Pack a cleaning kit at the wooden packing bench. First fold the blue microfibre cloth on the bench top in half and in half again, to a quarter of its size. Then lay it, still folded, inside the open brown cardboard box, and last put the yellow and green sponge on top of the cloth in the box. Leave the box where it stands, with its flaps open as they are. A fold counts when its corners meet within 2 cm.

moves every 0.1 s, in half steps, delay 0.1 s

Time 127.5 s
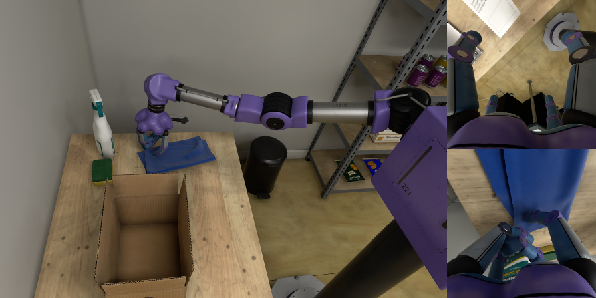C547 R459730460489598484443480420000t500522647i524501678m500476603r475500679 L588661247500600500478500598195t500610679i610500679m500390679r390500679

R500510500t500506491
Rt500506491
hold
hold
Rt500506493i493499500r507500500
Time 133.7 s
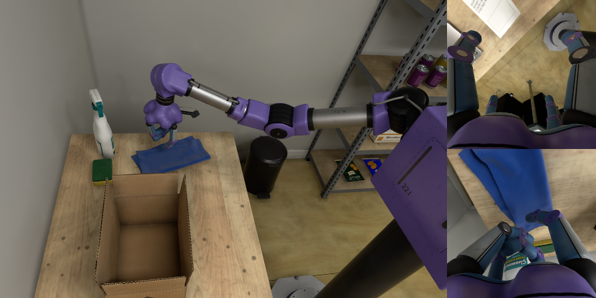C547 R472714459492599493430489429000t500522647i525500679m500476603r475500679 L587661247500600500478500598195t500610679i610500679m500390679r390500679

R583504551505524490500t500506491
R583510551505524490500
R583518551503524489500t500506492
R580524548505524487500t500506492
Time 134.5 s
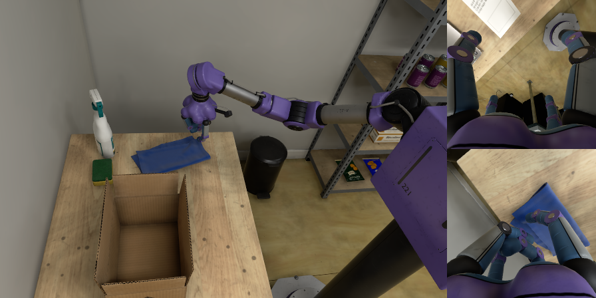C547 R504721477502600502410503456000t500522647i525500679m500476603r475500679 L587661247500600500478500598195t500610679i610500679m500390679r390500679

Rt500506490
hold
Rt500506491
hold
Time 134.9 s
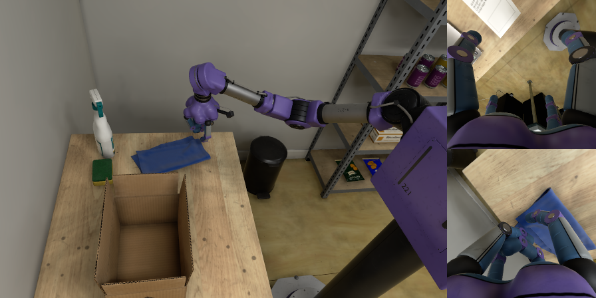C547 R505721477503600501410504456000t500522645i525500679m500476603r475500679 L587661247500600500478500598195t500610679i610500679m500390679r390500679

Rt500506493i495500500r505500500
Rt500506493
Rt500506494
hold
hold
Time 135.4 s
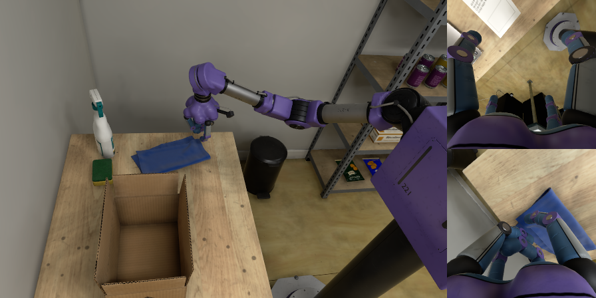C547 R505721477504600501410504456000t500522647i520500679m500476603r480500679 L587661247500600500478500598195t500610679i610500679m500390679r390500679

Rt500506490
Rt500506491
Rt500506491
hold
Rt500506493
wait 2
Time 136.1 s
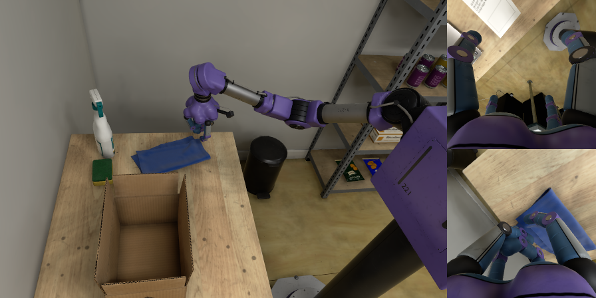C547 R505721477504600501410504456000t500522646i520500679m500476603r480500679 L587661247500600500478500598195t500610679i610500679m500390679r390500679

Rt500506491
R501508499
R506524495501502501500
R509534495500502503500t500506491
R506534497
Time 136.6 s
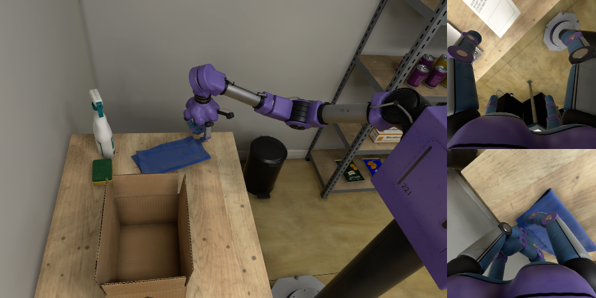C547 R506724477503600502410504457000t500522645i520500679m500476603r480500679 L587661247500600500478500598195t500610679i610500679m500390679r390500679

R501530499497500503500t500506492
R499528499498500504500
R501520501t500506493
Rt500506493
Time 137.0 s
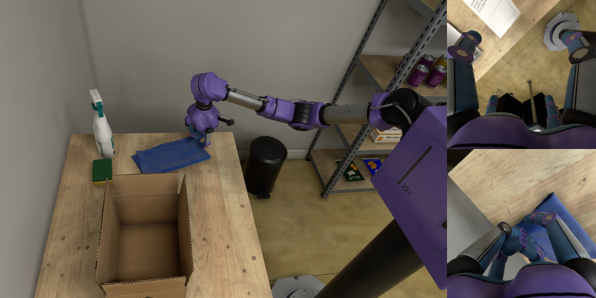C547 R506731476501600501410501457000t500522645i520500678m500476602r480500679 L588661247500600500478500598195t500610679i610500679m500390679r390500679

Rt500506494
Rt500506493
R501504501500500500500t500506491
Rt500506491
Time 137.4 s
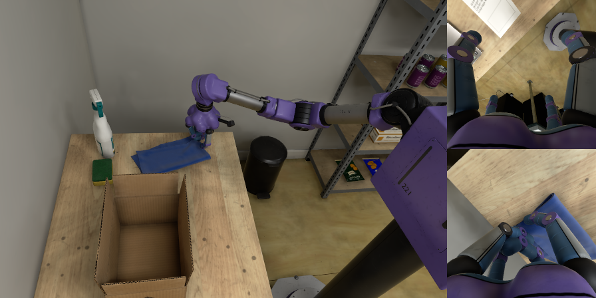C547 R506731476500600500410501457000t500522646i519501678m500476603r480500679 L588661247500600500478500598195t500610679i610500679m500390679r390500679

hold
Rt500506491i493499499r507500499
Rt500506492
Rt500506493i493499500r507500500
R500504500i493500499r507500499
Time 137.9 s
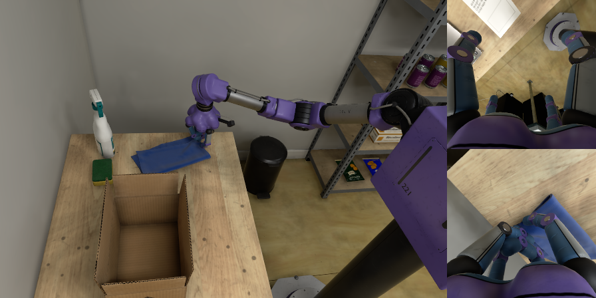C547 R506731477500600500410501457000t500522645i514500677m500476602r485500678 L587661247500600500478500598195t500610679i610500679m500390679r390500679

Ri493500499r509500498
Rt500506491r507500497
hold
Ri496500498
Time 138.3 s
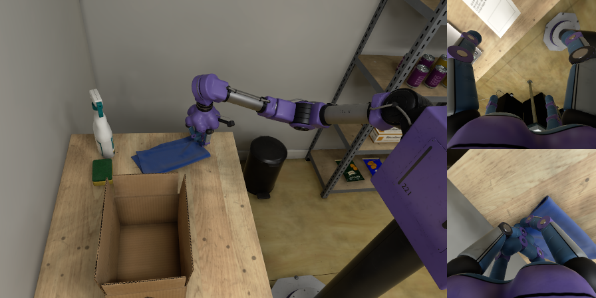C547 R506731477500600501410501457000t500522645i509500677m500476603r489500678 L588661247500600500478500598195t500610679i610500679m500390679r390500679

Rt500506491
hold
Rt500506492
Rt500506493
Rt500506494
R500496500t500506493
R500484500t500506491
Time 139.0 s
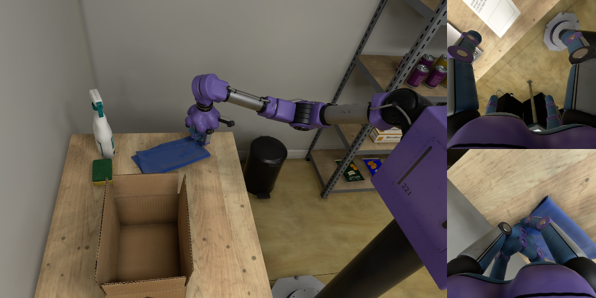C547 R506731476500600501410501457000t500522646i509500677m500476603r489500678 L588661247500600500478500598195t500610679i610500679m500390679r390500679

R496468498499500501500t500505491
R492458497t500505491
R492464497499500501500t500506491
R496482498t500506492
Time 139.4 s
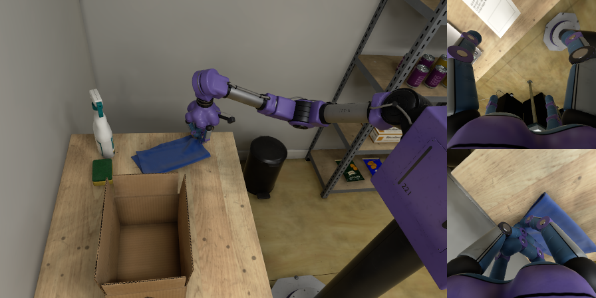C547 R505724476499600500410499457000t500522644i509500677m500476603r489500678 L588661247500600500478500598195t500610679i610500679m500390679r390500679

Rt500506493
R500500500t500506493
Rt500506494
R496500504t500506493
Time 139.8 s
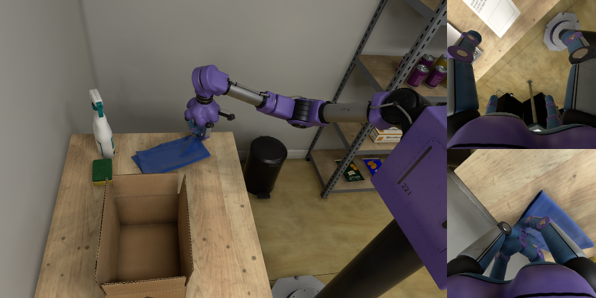C547 R504723476499600500410499457000t500522645i509500677m500476603r489500678 L587661247500600500478500598195t500610679i610500679m500390679r390500679

R490502512500496500500t500506491
R485504519t500505491
R484506521500496500500t500506491
R485508516500494500500t500506491
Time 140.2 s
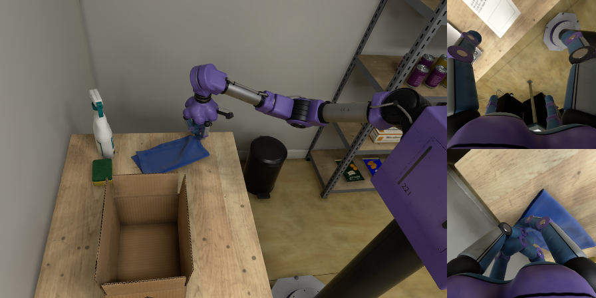C547 R502723479500600499411499455000t500522644i509500677m500476603r489500678 L587661247500600500478500598195t500610679i610500679m500390679r390500679

R488512514501494499500t500506492
R491516511503496500500t500506493
R494520508501496501500
R498516504t500506494
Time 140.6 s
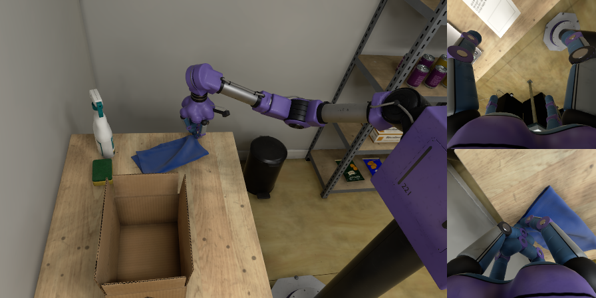C547 R500726482500600500413500451000t500522645i509500677m500476602r489500678 L587661247500600500478500598195t500610679i610500679m500390679r390500679

R500508503500498500500t500506493
Rt500506491
R500500500t500505491
Rt500505491
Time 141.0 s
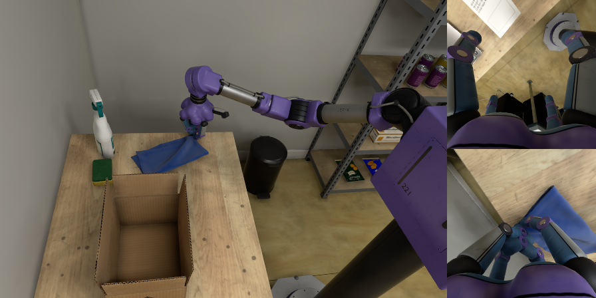C547 R500728482500600500413500450000t500522644i509500677m500476603r489500678 L587661247500600500478500598195t500610679i610500679m500390679r390500679

Rt500506491i507500501r493500501
Rt500506492
Rt500506493i507500501r493500501
Rt500506494i507500501r493500501
Rt500506494i507500501r494500500
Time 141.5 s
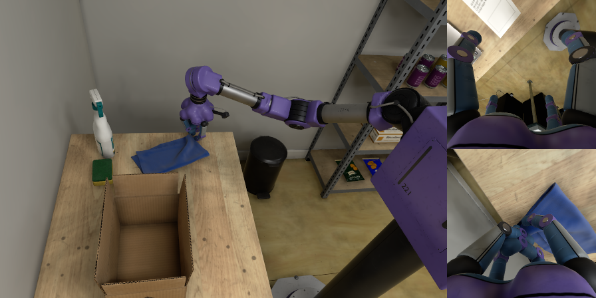C547 R500728482500600500413500450000t500522645i515500678m500475602r483500679 L587661247500600500478500598195t500610679i610500679m500390679r390500679

Rt500506493i506500501
Rt500506491
hold
hold
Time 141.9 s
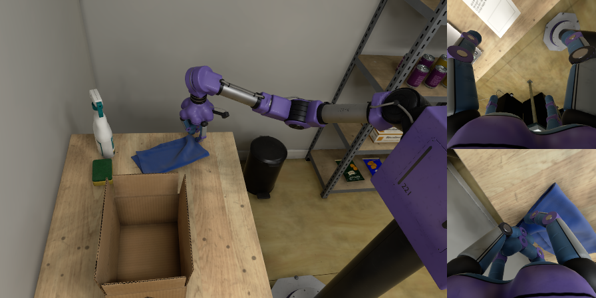C547 R500728482500600500413500450000t500523644i522500679m500476603r478500679 L587661247500600500478500598195t500610679i610500679m500390679r390500679

Rt500506491
hold
Rt500506492
Rt500506493
R500486500
R500460500501498501500t500506494
R492436497504492504500
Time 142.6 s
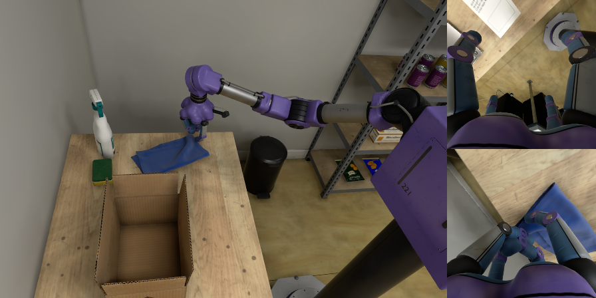C547 R500724482500600500414500450000t500522646i522500679m500475602r478500679 L587661247500600500478500598195t500610679i610500679m500390679r390500679

R479424492508484506500t500506493
R469432485510474505500
R464448482511468503500t500506492
R460466480514466503500t500506491
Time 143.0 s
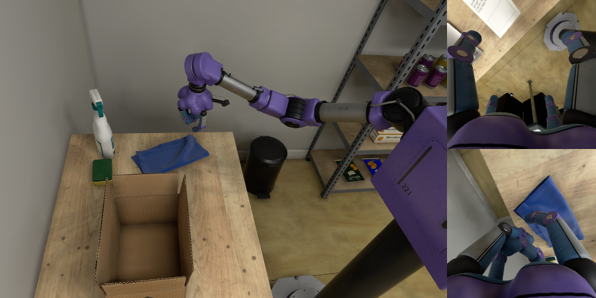C547 R494710480495600506423500436000t500522647i522500679m500476603r478500679 L588661247500600500478500598195t500610679i610500679m500390679r390500679

R457478477514466503500t500506491
R457486474515466502500t500506491
R460490475516466499500
R458494473516466499500
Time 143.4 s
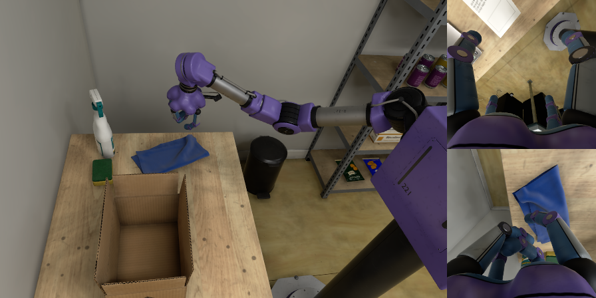C547 R485706475492599514442507419000t500522646i522500679m500476602r478500679 L587661247500600500478500598195t500610679i610500679m500390679r390500679

R458498473517466498500t500506493
R458500473517466498500t500506494
R457502474516464496500
R458506476516466496500
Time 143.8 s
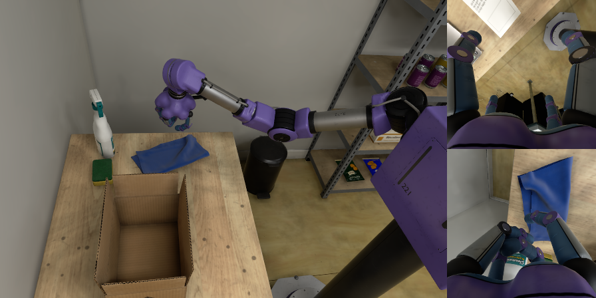C547 R476706470490597523465518408000t500522648i522500679m500475602r478500679 L588661247500600500478500598195t500610679i610500679m500390679r390500679

R457508474517466495500
R458510473517466495500t500506491
R458512473517466495500t500506491
R458514476517466495500t500506491
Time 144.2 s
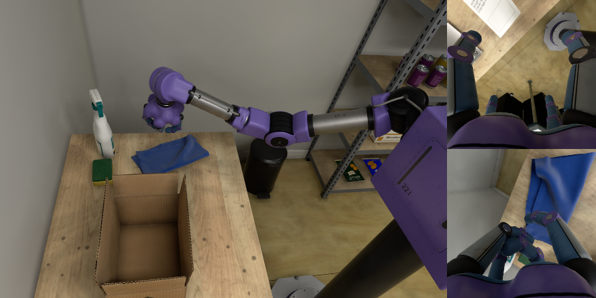C547 R467708465489594531489530405000t500522646i522500679m500476603r478500679 L588661247500600500478500598195t500610679i610500679m500390679r390500679

R458516476517466492500
R458522476517468492500
R458530476517468492500t500506493
R458544479517468492500t500506494
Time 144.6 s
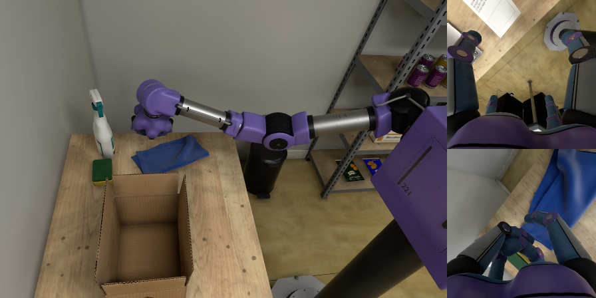C547 R458712460487591539514541410000t500522646i522500679m500475602r478500679 L588661247500600500478500598195t500610679i610500679m500390679r390500679

R457562480516470493500t500506493
R467558485513476496500
R483532494
Rt500506491
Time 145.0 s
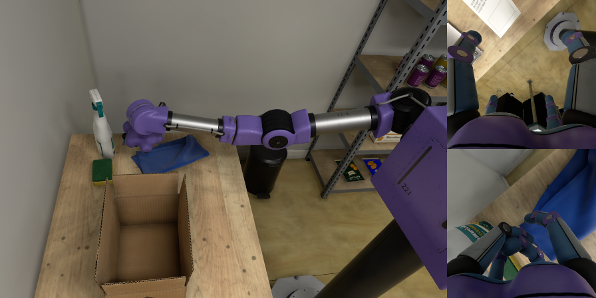C547 R451721457485588545530547417000t500522647i522500679m500476603r478500679 L587661247500600500478500598195t500610679i610500679m500390679r390500679

Rt500506491
R500502500t500506491
hold
hold
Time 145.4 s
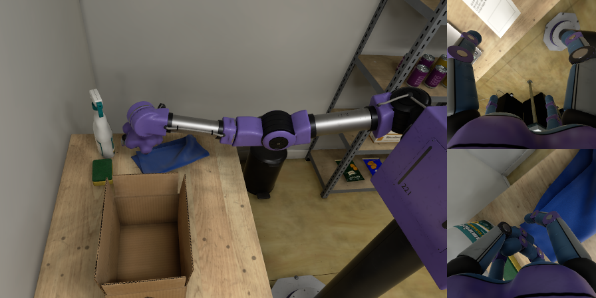C547 R451721457484588544530547417000t500522646i522500679m500476602r478500679 L588661247500600500478500598195t500610679i610500679m500390679r390500679

R500526500501502501500t500506493
R501550499503504500500t500506494
R501552499
R500534500501500501500
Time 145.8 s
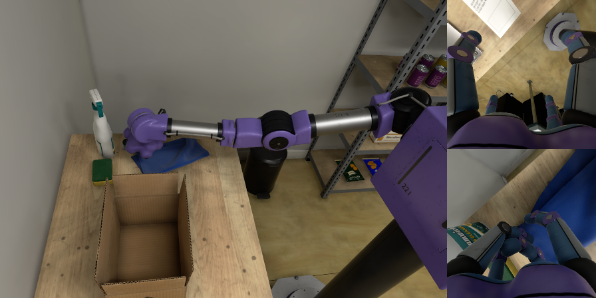C547 R452729457485588546529548417000t500522648i522500679m500475602r478500679 L587661247500600500478500598195t500610679i610500679m500390679r390500679

R500518500
R500508500t500506491
Rt500506491
Rt500506491
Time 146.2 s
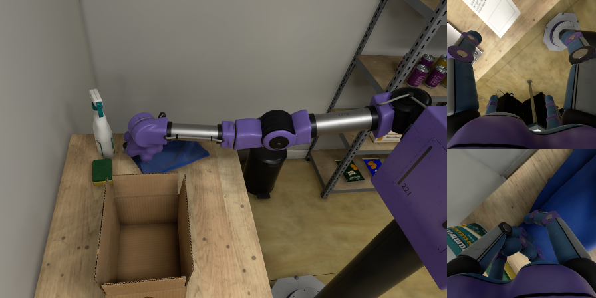C547 R452731457484587546529549418000t500522646i521499678m500476603r478499679 L588661247500600500478500598195t500610679i610500679m500390679r390500679

Ri493501500r507501500
hold
Rt500506493i493501500r507501500
Rt500506494i493502499r508501499
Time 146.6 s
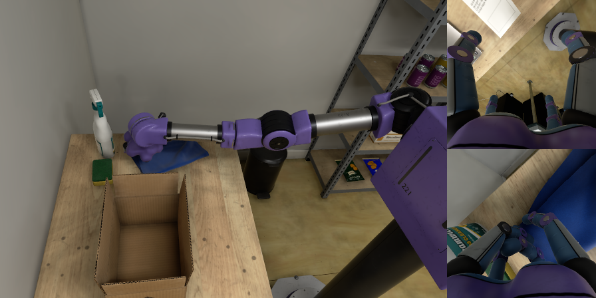C547 R452731457484587546529549418000t500522646i515498679m500476602r484499679 L588661247500600500478500598195t500610679i610500679m500390679r390500679

Rt500506493i492502498r509501498
Rt500506491i491502497r510501496
Rt500505491r507501497
Rt500506491
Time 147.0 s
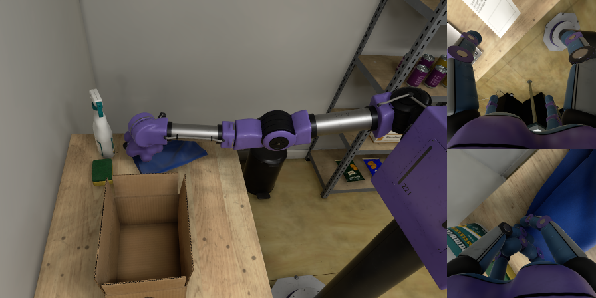C547 R452731457484587546529549418000t500522645i510498678m500476602r489499679 L588661247500600500478500598195t500610679i610500679m500390679r390500679

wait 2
R501492499t500506493
R502478496t500506494
R500466492t500506493
R498462489t500506492
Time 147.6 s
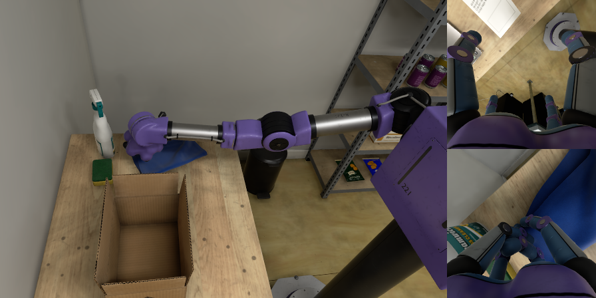C547 R452728457484587546529549418000t500522646i510499678m500476603r489500679 L587661247500600500478500598195t500610679i610500679m500390679r390500679

R497474491t500505492m500499506
Rt500505492
Rt500506491
hold
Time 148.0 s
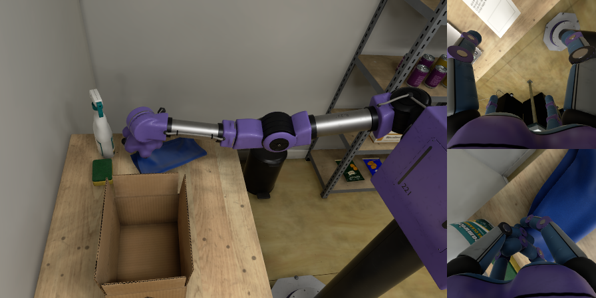C547 R451724455484587546529549418000t500522645i510499678m500476602r489501679 L587661247500600500478500598195t500610679i610500679m500390679r390500679

R499498499
R496488490492494497500t500506493
R491474481482486495500t500506494
R488476481480478494500t500506493
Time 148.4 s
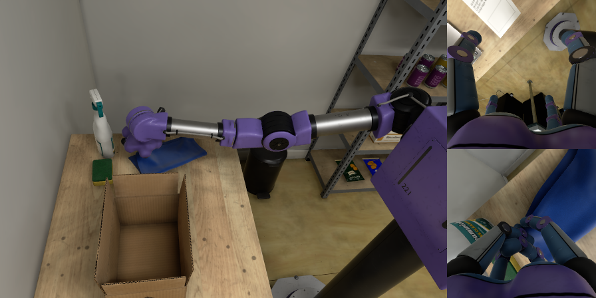C547 R451722454484589542532545417000t500522645i510500678m500476602r489501679 L587661247500600500478500598195t500610679i610500679m500390679r390500679

R484488482485472495500t500505491
R485508492489472497500t500505492
R487520507493476498500t500505492
R493520510497484500500t500506492
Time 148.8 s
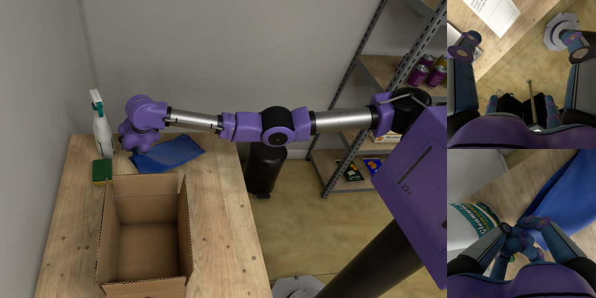C547 R448721451480593529549535420000t500523644i510500678m500476602r489500679 L588661247500600500478500598195t500610679i610500679m500390679r390500679

R497508506
Rt500506493
hold
Rt500505494
